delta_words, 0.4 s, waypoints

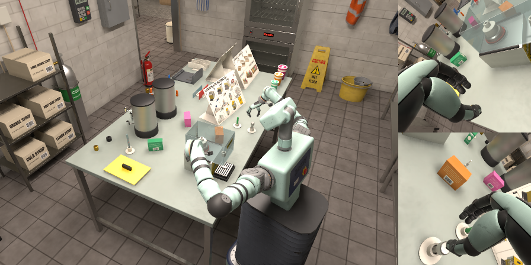R 388 1153 1681, 6 100 -1, -100 6 4, 39, tips 13 14 104, 17 64 105, 4 66 105. L -42 991 1035, 0 100 1, 34 1 -94, 30, tips 12 -18 104, 18 -61 105, 3 -61 105. Base. Camera 1314, 0 61 79, 100 0 0

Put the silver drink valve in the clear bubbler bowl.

R right 7 down 51 away 27 ccw 1 tipright 1 open 5t500497500i500503500m500502500 L left 1 down 1 near 2 tipnear 1 close 1t500500500i501500500m500500500 B500500500
